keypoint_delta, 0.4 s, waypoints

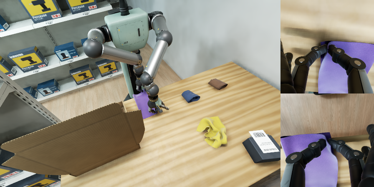R -69 778 724, 4 100 2, 94 -5 35, 0, tips 0 -10 143, 23 78 145, 0 5 145, -23 77 145. L 17 778 507, 5 100 2, -93 5 -35, 0, tips 0 9 146, 23 -89 140, 0 -4 148, -23 -78 145. Base. Camera 805, -9 74 66, 99 12 0

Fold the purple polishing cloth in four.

R502503501498499499498499499t500507497i500500500m500489494r500500500 L502504502498500499498500499t500487494i500500500m500520490r500499500 B500500500
